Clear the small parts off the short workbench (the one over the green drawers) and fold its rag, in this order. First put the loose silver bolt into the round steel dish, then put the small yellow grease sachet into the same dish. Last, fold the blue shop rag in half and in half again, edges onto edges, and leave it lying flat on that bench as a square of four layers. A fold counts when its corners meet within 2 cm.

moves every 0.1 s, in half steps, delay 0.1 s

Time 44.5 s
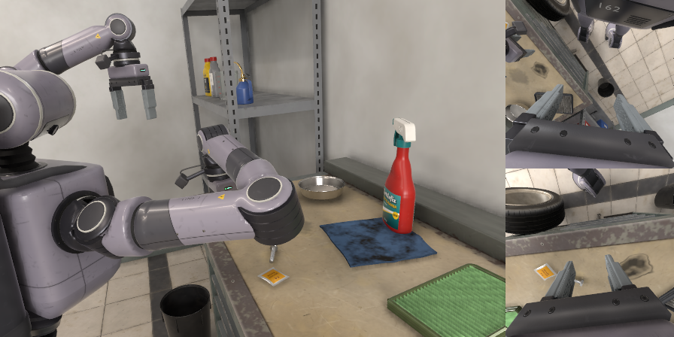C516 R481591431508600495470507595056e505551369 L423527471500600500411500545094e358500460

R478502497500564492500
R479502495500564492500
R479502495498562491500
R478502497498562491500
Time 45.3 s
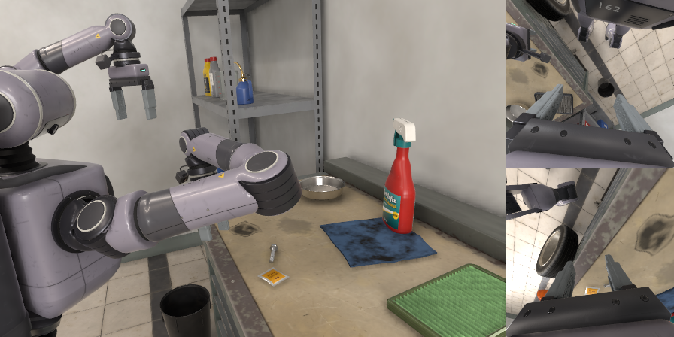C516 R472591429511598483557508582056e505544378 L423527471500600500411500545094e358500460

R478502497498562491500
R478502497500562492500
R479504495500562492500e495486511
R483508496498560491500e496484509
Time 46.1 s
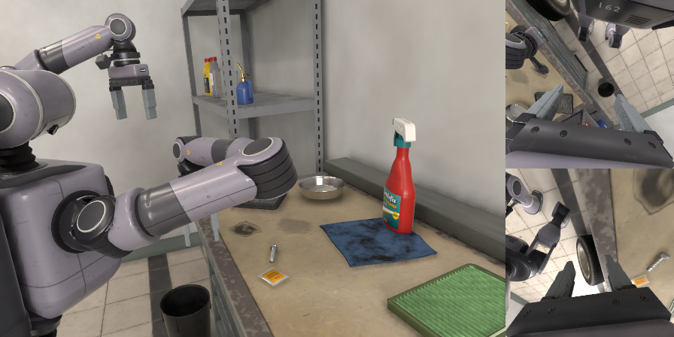C516 R464596428506597475597500522056e504540384 L423527471500600500411500545094e358500460

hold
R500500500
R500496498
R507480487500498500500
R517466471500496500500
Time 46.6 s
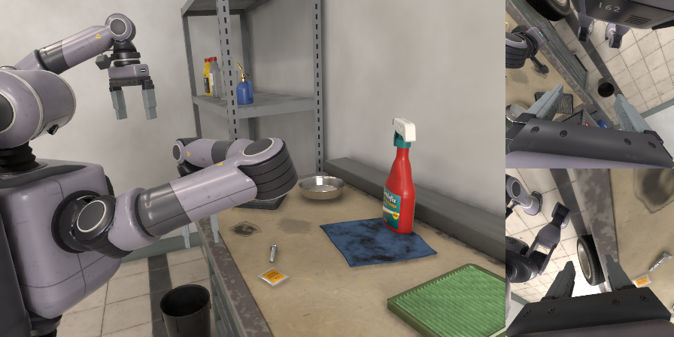C516 R464596427506597475598500522056e505540384 L423527471500600500411500545094e358500460

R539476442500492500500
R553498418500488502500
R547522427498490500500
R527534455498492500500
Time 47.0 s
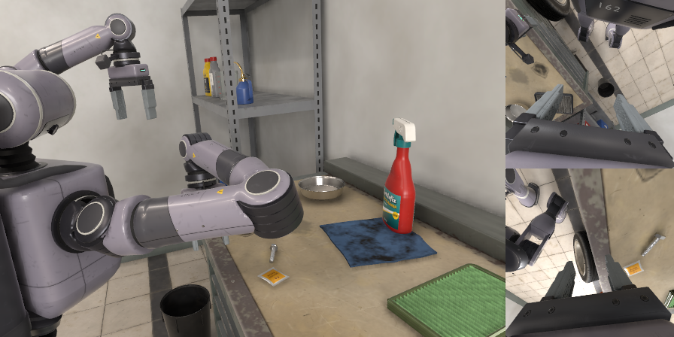C516 R472592415506597476596501528056e505549369 L423527471500600500411500545094e358500460

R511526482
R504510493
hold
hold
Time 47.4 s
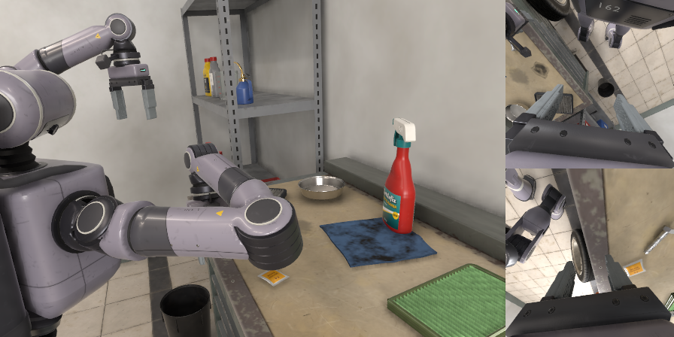C516 R475597411507597475595501530056e504557362 L423527471500600500411500545094e358500460

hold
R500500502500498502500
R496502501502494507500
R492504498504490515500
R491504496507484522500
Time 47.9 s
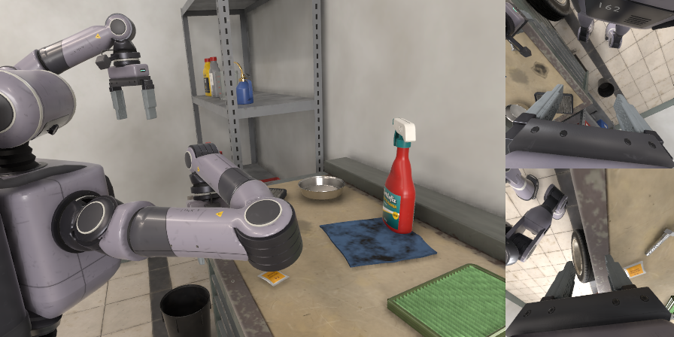C516 R474597411505597476594503533056e503557361 L423527471500600500411500545094e358500460

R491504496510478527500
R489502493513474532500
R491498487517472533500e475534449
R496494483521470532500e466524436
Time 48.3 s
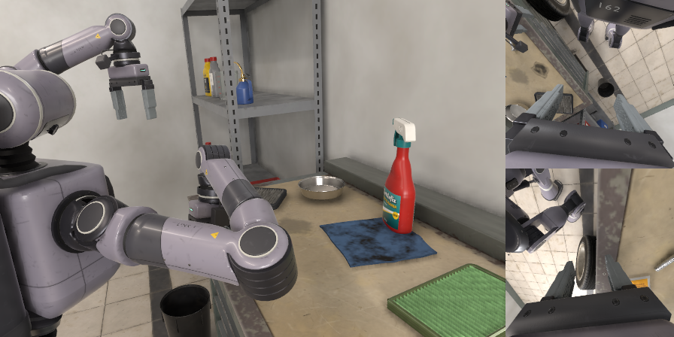C516 R472597410488598484585519549056e501564355 L423527471500600500411500545094e358500460

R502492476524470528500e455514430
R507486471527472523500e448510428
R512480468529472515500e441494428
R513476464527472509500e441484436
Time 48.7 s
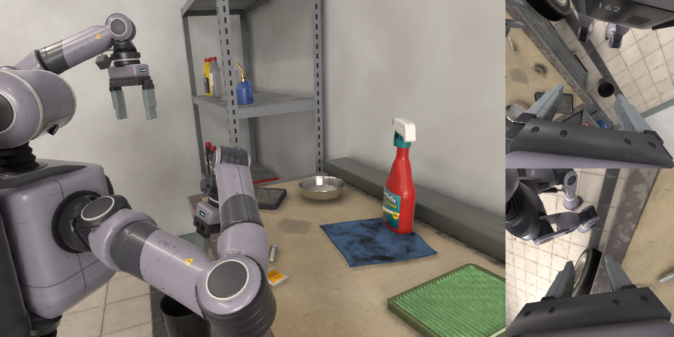C516 R473595405471596498569522569056e492568341 L423527471500600500411500545094e358500460

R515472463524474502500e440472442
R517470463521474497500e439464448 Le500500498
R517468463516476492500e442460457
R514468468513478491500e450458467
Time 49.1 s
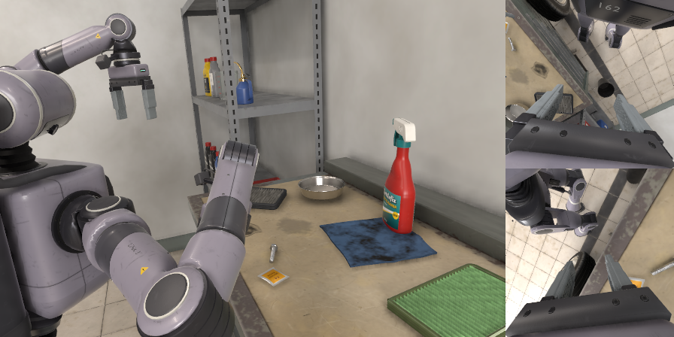C516 R476588396471595509553508585056e476561326 L423527471500600500411500545094e358500460

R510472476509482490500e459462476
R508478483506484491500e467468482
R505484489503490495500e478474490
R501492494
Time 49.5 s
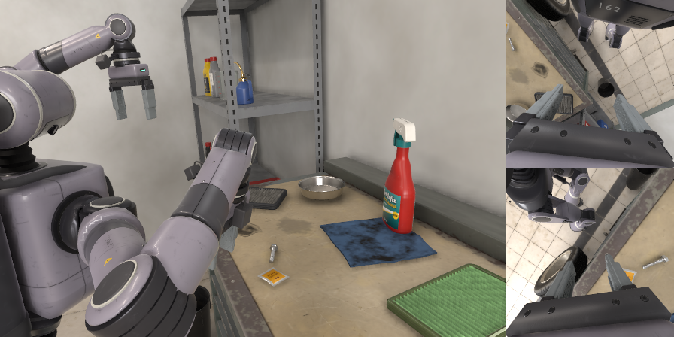C516 R478583392476596511543500590056e469554322 L423527471500600500411500545094e358500460

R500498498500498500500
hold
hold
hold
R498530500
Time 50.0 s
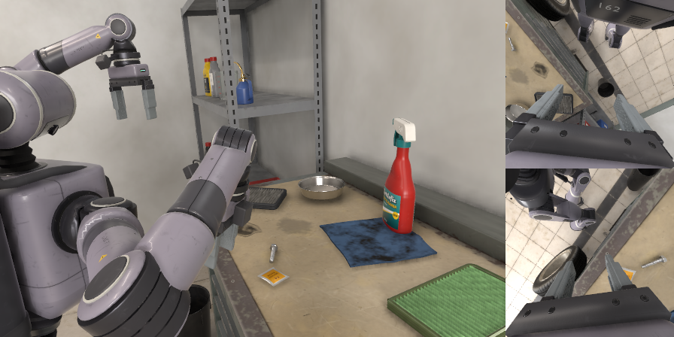C516 R478583392476596511542500591056e469554322 L423527471500600500411500545094e358500460

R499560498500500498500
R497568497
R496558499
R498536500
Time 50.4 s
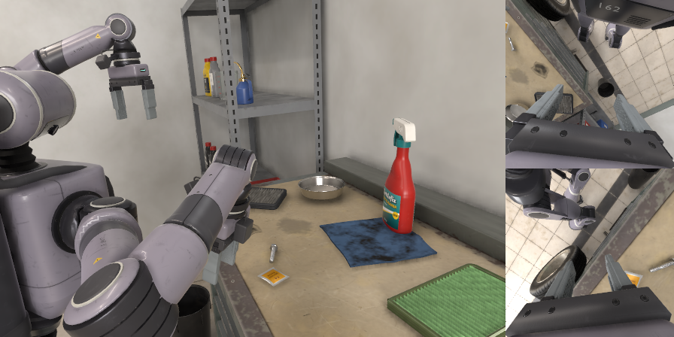C516 R478594392477597511542500591056e465555320 L423527471500600500411500545094e358500460

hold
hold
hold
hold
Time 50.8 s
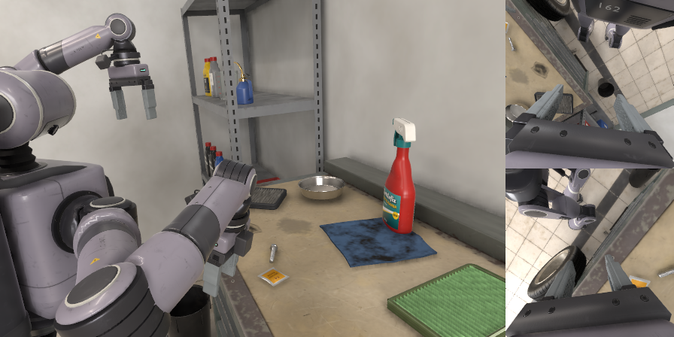C516 R477597392477597511542500591056e464555319 L423527471500600500411500545094e358500460

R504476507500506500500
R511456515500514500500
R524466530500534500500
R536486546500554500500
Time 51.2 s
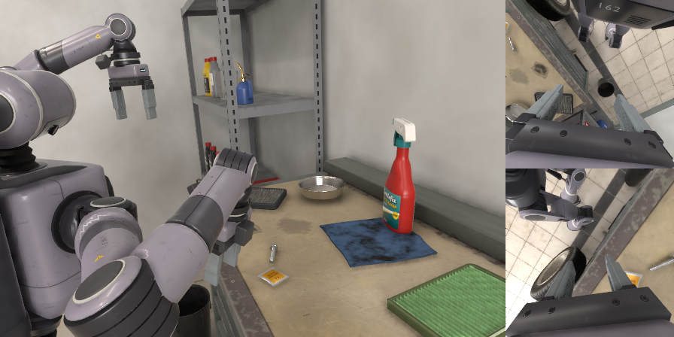C516 R480591395479597514553500585056e468554321 L423527471500600500411500545094e358500460

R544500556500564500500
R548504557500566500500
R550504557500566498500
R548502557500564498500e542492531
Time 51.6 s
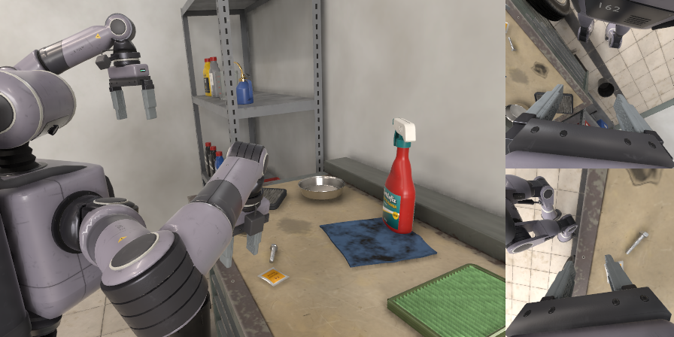C516 R488591405485597521582500557056e473550325 L423527471500600500411500545094e358500460

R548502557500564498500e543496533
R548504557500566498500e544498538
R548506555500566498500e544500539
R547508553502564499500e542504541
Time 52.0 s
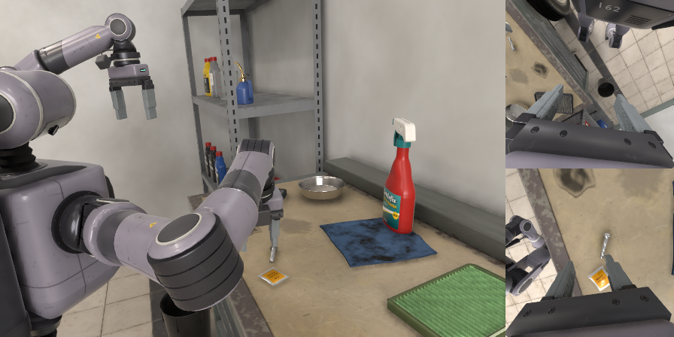C516 R499592418498597525600500508056e485549335 L423527471500600500411500545094e358500459

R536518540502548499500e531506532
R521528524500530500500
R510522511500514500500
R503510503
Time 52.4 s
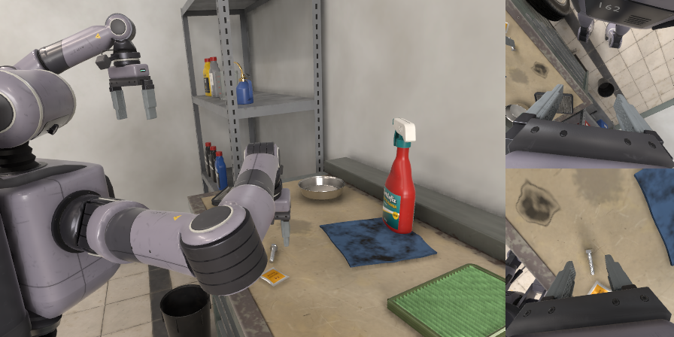C516 R505596424504597525599500483056e490550340 L423527471500600500411500545094e358500460

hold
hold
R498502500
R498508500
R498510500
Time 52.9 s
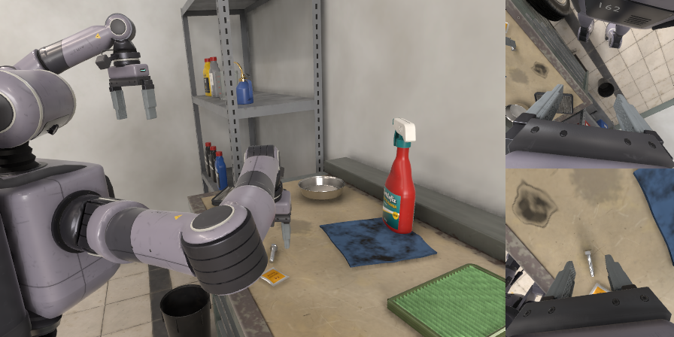C516 R505597424504597525598500483056e490550340 L423527471500600500411500545094e358500460

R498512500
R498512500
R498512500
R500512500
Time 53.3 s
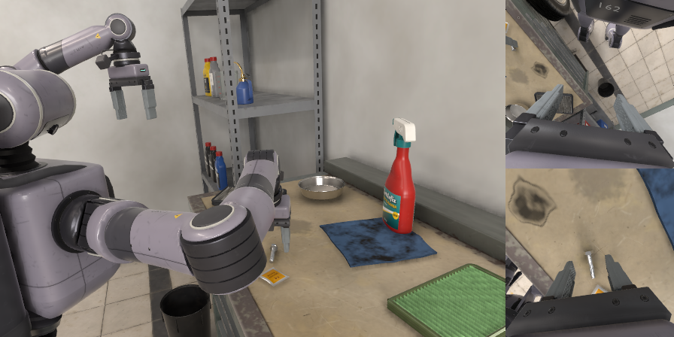C516 R504599424504597525599500483056e490549339 L423527471500600500411500545094e358500460

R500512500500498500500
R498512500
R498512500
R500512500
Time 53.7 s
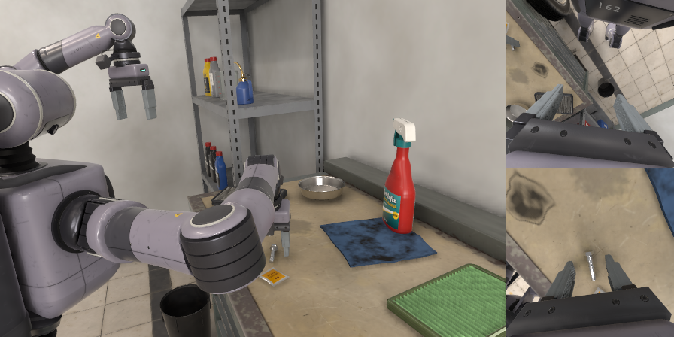C516 R504602424504597525599500484056e489549339 L423527471500600500411500545094e358500460

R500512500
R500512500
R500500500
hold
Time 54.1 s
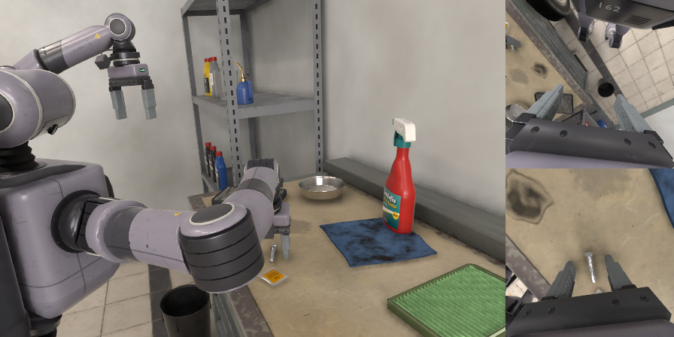C516 R504603424504597526599500484056e489549339 L423527471500600500411500545094e358500460

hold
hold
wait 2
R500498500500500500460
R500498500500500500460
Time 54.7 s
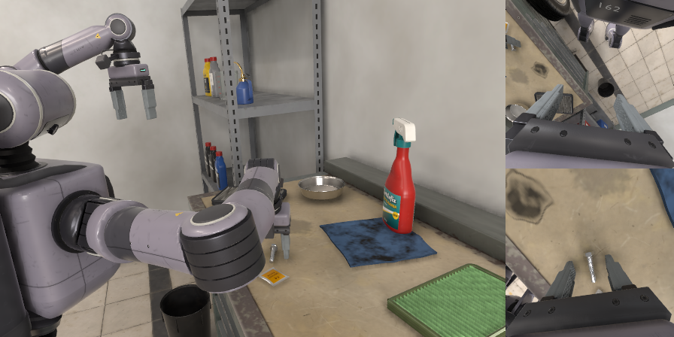C516 R504603424504597525599500484056e489549339 L423527471500600500411500545094e358500460

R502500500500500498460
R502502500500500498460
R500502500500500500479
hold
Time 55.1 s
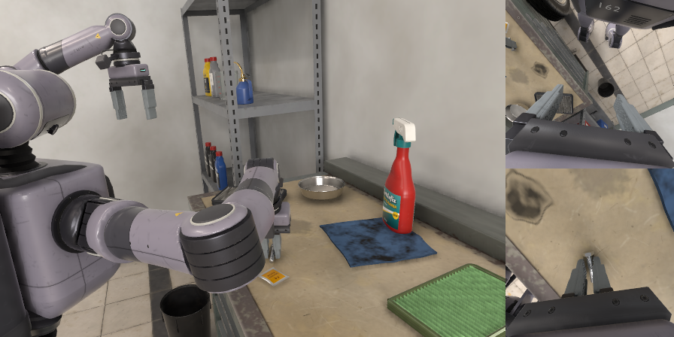C516 R504603424505597525599500484016e489549339 L423527471500600500411500545094e358500460

hold
hold
R500500500
hold
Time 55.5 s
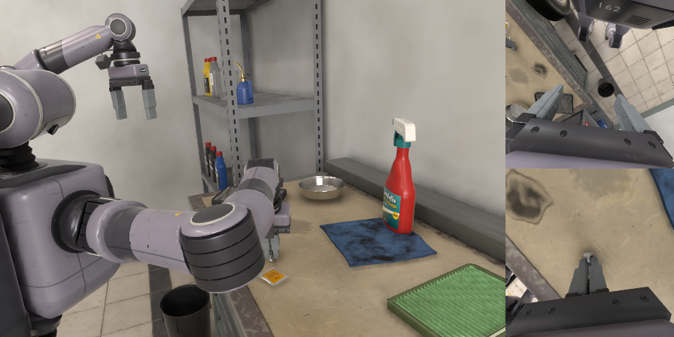C516 R504603424504597525599500484008e489549339 L423527471500600500411500545094e358500460

hold
R500470500
R503436505
R513410522500502498500
R526408545503506497500
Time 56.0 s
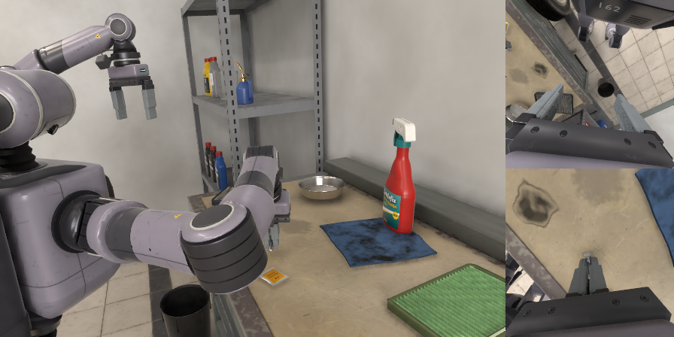C516 R505594425505597525599500484008e490549340 L423527471500600500411500545094e358500460

R545436579505510495500
R561474603506512491500
R570496620507512489500
R571500622509514488500e539562637
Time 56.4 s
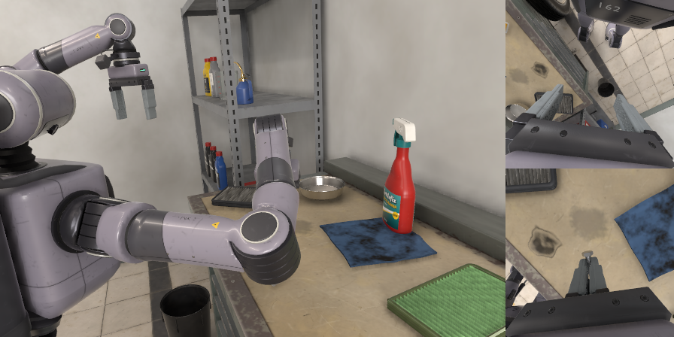C516 R517583445511595529597496476008e505564365 L423527471500600500411500545094e358500460

R571498622509514488500e522542631
R571498622510514486500e510524622
R571500622510512486500
R572498620510512486500
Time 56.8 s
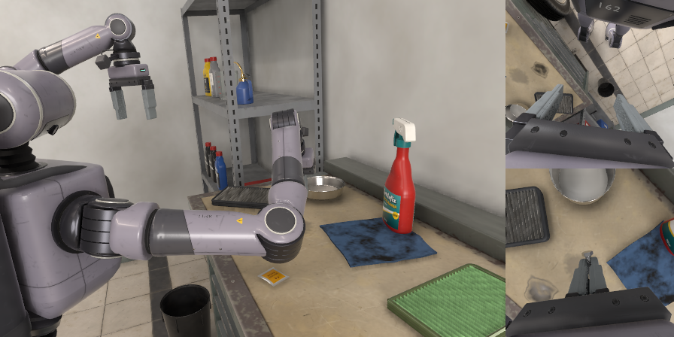C516 R529583467520592533594491468008e508570386 L423527471500600500411500545094e358500460

R572498620507512487500
R570498620507514487500
R562498608507512487500
R557496594507510487500
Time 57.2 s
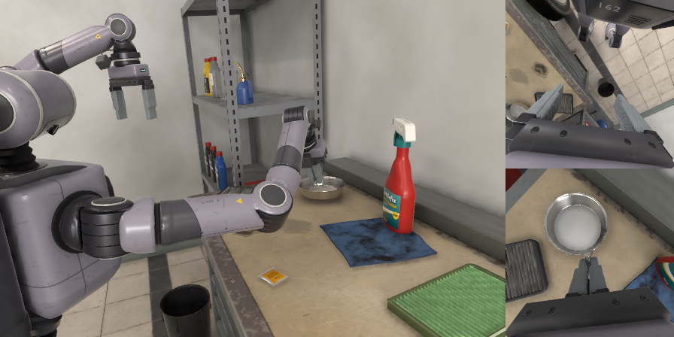C516 R544582491529589535590487459008e504568410 L423527471500600500411500545094e358500459

R552498581507508487500
R543504568507508489500
R531508551
R516504527501502494500
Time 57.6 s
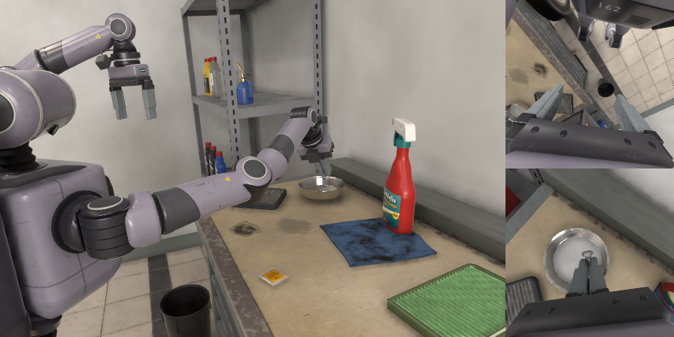C516 R553583507536586537587484453008e495559429 L423527471500600500411500545094e358500459

R508500508
hold
hold
hold
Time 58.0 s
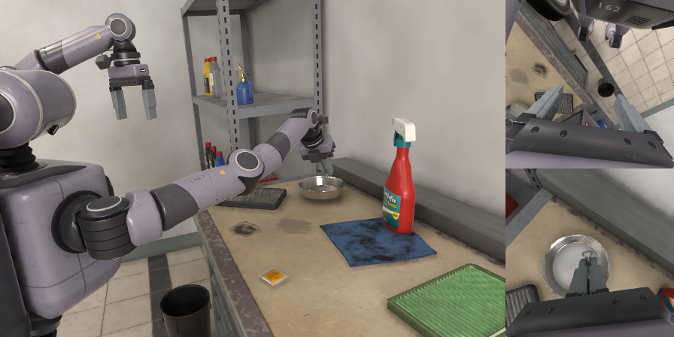C516 R554583509538585537586483452008e491556434 L423527471500600500411500545094e358500460

R495520497
R491542496
R493558494
R496556499
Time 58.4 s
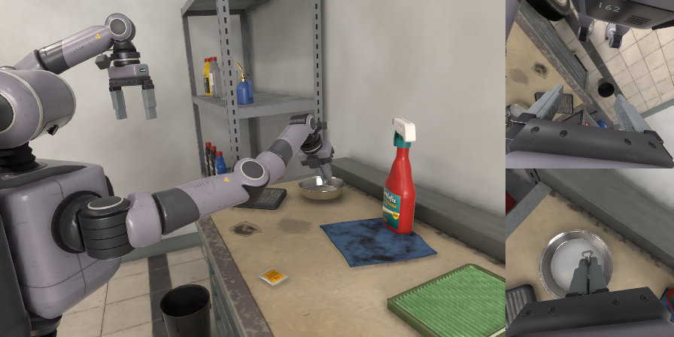C516 R553590508538585537586482452008e494563430 L423527471500600500411500545094e358500460

R498546500
R500532500500500500515
R500516500
R500506500
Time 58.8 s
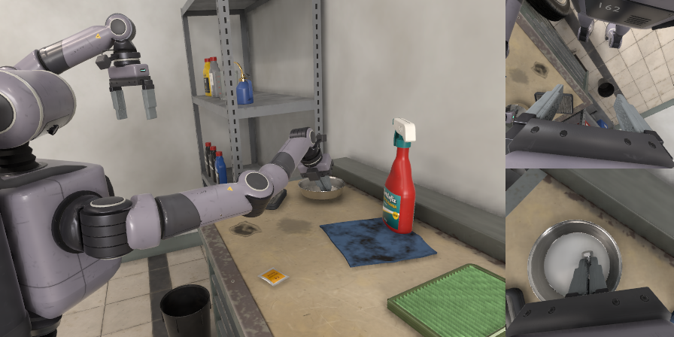C516 R553597508538585537586482452016e495567428 L423527471500600500411500545094e358500460

hold
hold
hold
hold
R502474499
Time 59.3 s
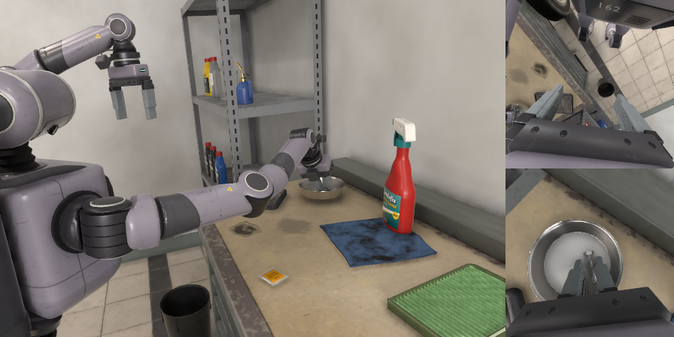C516 R553597508538585537586483452024e495567428 L423527471500600500411500545094e358500460

R499446496500498500540
R486426472500490502540
R471430442495480503540
R458458410493472504540
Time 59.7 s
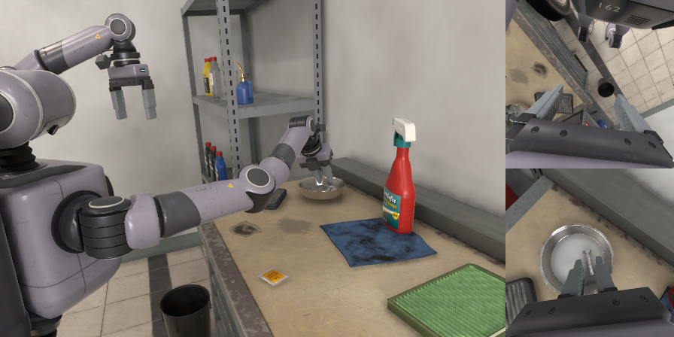C516 R551586504535586538588483456025e497564427 L423527472500600500411500545094e358500460

R446488392490466506536
R442506381490462506500
R443508379490460508500
R440508381488460507500
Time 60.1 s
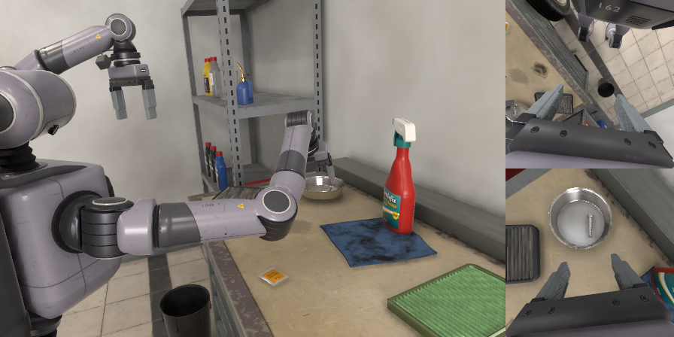C516 R540583482524589540596483480076e506569404 L423527471500600500411500545094e358500460

R440508383488460507500
R441508379488460507500
R441506377490462508500
R440506381490462508500
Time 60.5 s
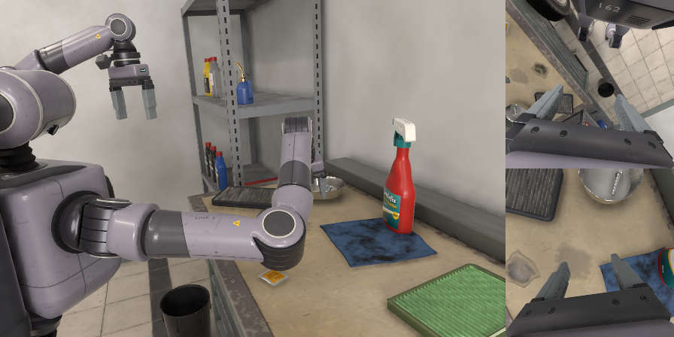C516 R528585457510592537599486509076e507569378 L423527471500600500411500545094e358500460

R440506381488460507500
R441504379488460507500
R441504377488460507500
R441504377490462508500
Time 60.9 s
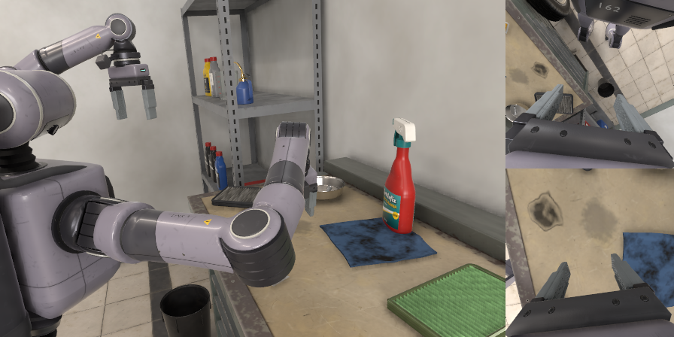C516 R515586429496595530592492539076e496553347 L423527471500600500411500545094e358500460

R443508379490462508500
R448522391490464508500
R455536407490468506500
R471548442495480505500
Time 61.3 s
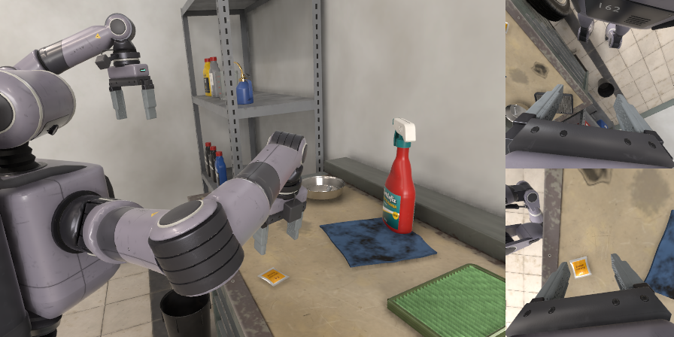C516 R505590409486597522581498559076e483545334 L423527471500600500411500545094e358500460

R486550472
R498534493
hold
hold
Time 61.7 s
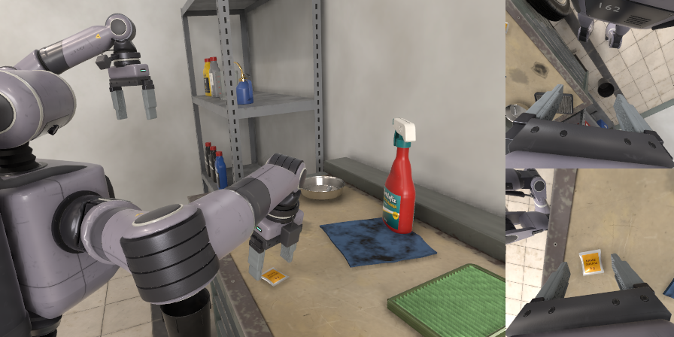C516 R503598403484597520577500564076e477544329 L423527471500600500411500545094e358500460

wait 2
R500506500
R500510500
R500512502
R500512502
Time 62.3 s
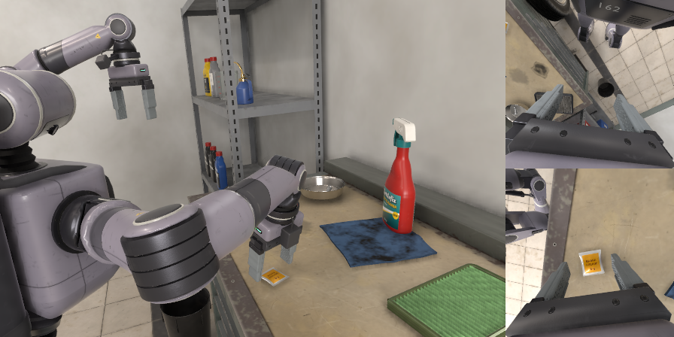C516 R503599403484597520577500564076e477544329 L423527471500600500411500545094e358500460

R500512502
R500512500
R500512500
R500512500
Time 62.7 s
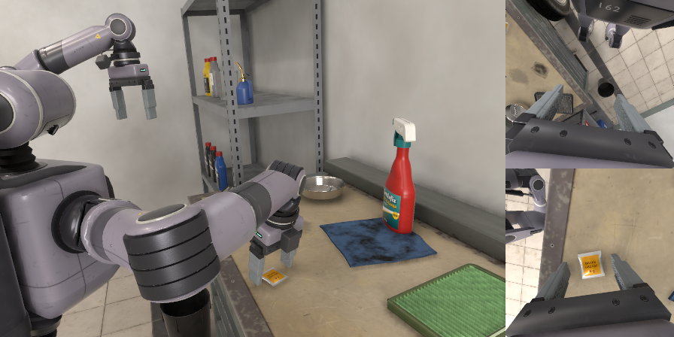C516 R503601404484597520577500564076e478544330 L423527471500600500411500545094e358500460

R500512500
R500512500
R500500500
hold
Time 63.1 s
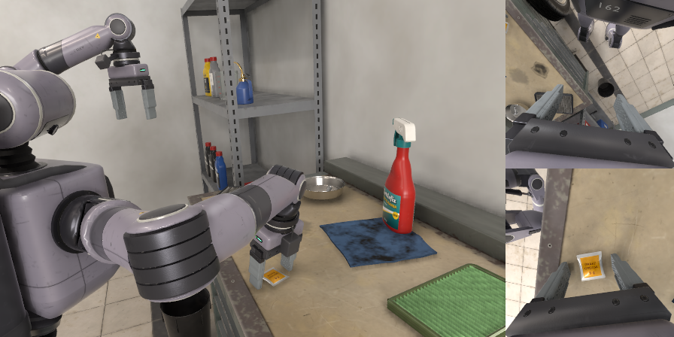C516 R503603404484597520577500564076e478544330 L423527471500600500411500545094e358500460

hold
hold
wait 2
R500498500500500500463
hold
